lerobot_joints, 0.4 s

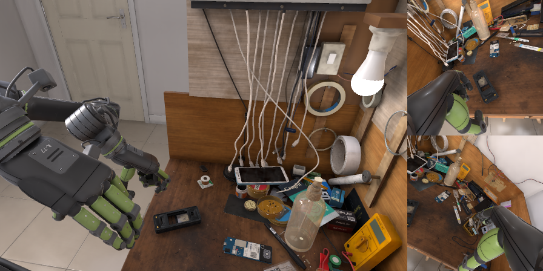R joints 103 20 -76 104 -111 100 -101, 472 -13 1019, 0 0 -100, 100 0 0, 96, tips 15 -12 123, 21 106 124, 4 106 125, -13 107 122, -28 104 102. L joints 51 47 -48 129 40 -103 84, 449 188 852, 3 -18 -98, -92 -39 5, 29, tips 16 -16 107, 16 -78 108, 6 -44 74, -10 -40 66, -21 -39 60. Torso joints 304. Camera 656 -218 1309, -13 83 -54, 99 15 0
{"right_j1.pos": 103.0, "right_j2.pos": 20.0, "right_j3.pos": -75.8, "right_j4.pos": 104.0, "right_j5.pos": -110.8, "right_j6.pos": 100.5, "right_j7.pos": -100.8, "right_grip.pos": 100, "right_thumb_x.pos": 14.9, "right_thumb_y.pos": -11.9, "right_thumb_z.pos": 123.1, "right_index_x.pos": 21.1, "right_index_y.pos": 105.6, "right_index_z.pos": 124.2, "right_middle_x.pos": 3.9, "right_middle_y.pos": 106.2, "right_middle_z.pos": 125.3, "right_ring_x.pos": -12.6, "right_ring_y.pos": 106.7, "right_ring_z.pos": 121.6, "right_little_x.pos": -28.2, "right_little_y.pos": 104.3, "right_little_z.pos": 102.2, "left_j1.pos": 51.2, "left_j2.pos": 46.5, "left_j3.pos": -47.7, "left_j4.pos": 128.7, "left_j5.pos": 40.0, "left_j6.pos": -103.3, "left_j7.pos": 83.7, "left_grip.pos": 31, "left_thumb_x.pos": 16.3, "left_thumb_y.pos": -16.2, "left_thumb_z.pos": 107.4, "left_index_x.pos": 16.0, "left_index_y.pos": -77.5, "left_index_z.pos": 107.6, "left_middle_x.pos": 6.2, "left_middle_y.pos": -43.8, "left_middle_z.pos": 74.3, "left_ring_x.pos": -9.8, "left_ring_y.pos": -40.1, "left_ring_z.pos": 65.9, "left_little_x.pos": -21.5, "left_little_y.pos": -39.0, "left_little_z.pos": 59.6, "t1.pos": 304.2}

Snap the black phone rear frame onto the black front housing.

{"done": true}
